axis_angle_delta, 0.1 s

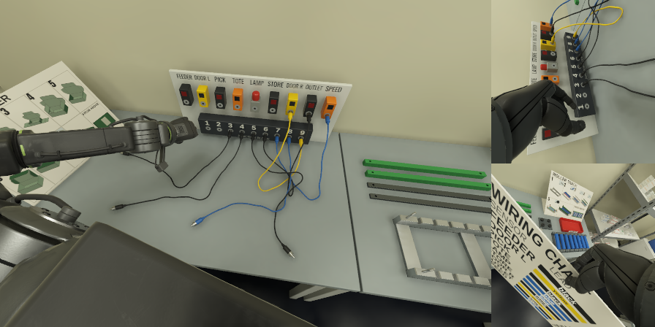R 288 -726 1273, -16 11 -98, 83 -52 -19, 0, tips 12 34 104, 17 43 105, 3 43 104, -11 41 102, -23 41 91. L 472 382 1024, 40 47 -79, -77 64 0, 14, tips 13 -20 105, 13 -58 106, 5 -37 62, -8 -34 56, -18 -33 50. Base. Head 23 54. Camera 119 27 1532, 53 23 -81, 39 -92 0

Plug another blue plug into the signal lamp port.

right position: 0.0 0.2 0.2; thumb: 0.0 3.0 -1.7; index: -0.1 -2.2 -1.3; middle: 0.1 -0.6 -0.4; ring: 0.1 -0.3 -0.2; little: 0.0 0.0 0.0
left position: 0.0 0.2 -0.1; gripper: 1.4; thumb: 0.0 0.0 0.0; index: -0.1 0.0 0.0; middle: 0.0 0.0 0.0; little: 0.0 0.0 0.0
base: -0.1 -0.4 0.0
